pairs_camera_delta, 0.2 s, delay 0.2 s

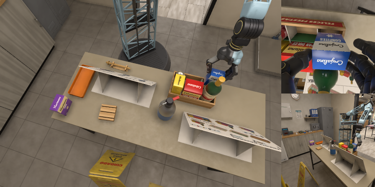R 436 -123 902, -7 55 83, 97 25 -9, 73, tips 0 -44 175, 30 63 178, 0 52 179, -30 51 179. Camera 1003, -4 -38 -92

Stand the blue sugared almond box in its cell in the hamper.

position x=-2 y=+4 z=+7 rotation rx=+0.0 ry=-0.4 rz=-0.9 grip=-15 thumb thumb_x=+0 thumb_y=+24 thumb_z=-6 index index_x=+0 index_y=+0 index_z=+0 middle middle_x=+0 middle_y=-19 middle_z=-2 ring ring_x=+0 ring_y=-19 ring_z=-2
